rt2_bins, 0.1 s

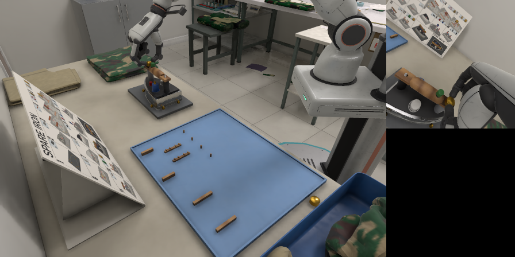R 800 7 131, 0 0 -100, 76 65 0, 9, tips 24 45 154, 25 86 157, 9 64 89, -14 61 79, -31 59 72. Base. Camera 537 955 551, 7 -79 -61, -100 -8 -2

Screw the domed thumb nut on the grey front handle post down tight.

0 128 128 128 128 128 128 234 128 122 129 128 134 129 128 128 129 128 128 130 128 127 129 128 128 128
